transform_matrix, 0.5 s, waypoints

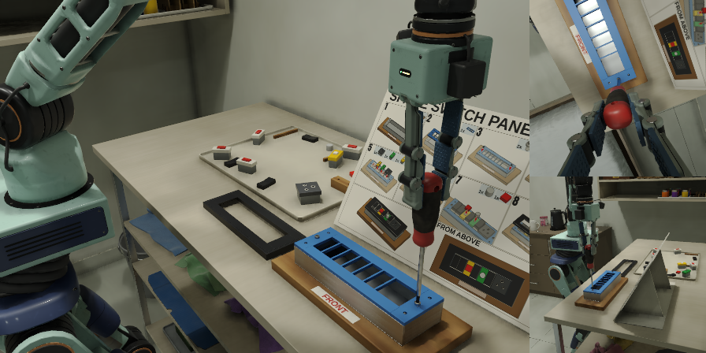R 390 -521 255, 1 1 -100, 99 -15 1, 31. Base. Camera -73 -866 545, 49 76 -44, 82 -56 -6
matrix: 0.145 0.989 0.009 0.390 0.989 -0.145 0.005 -0.521 0.006 0.008 -1.000 0.255; gripper: 0.031
base: 0.000 0.000 0.000

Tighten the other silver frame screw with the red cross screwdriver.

matrix: 0.444 0.896 0.002 0.392 0.896 -0.444 -0.002 -0.521 -0.001 0.002 -1.000 0.254; gripper: 0.022
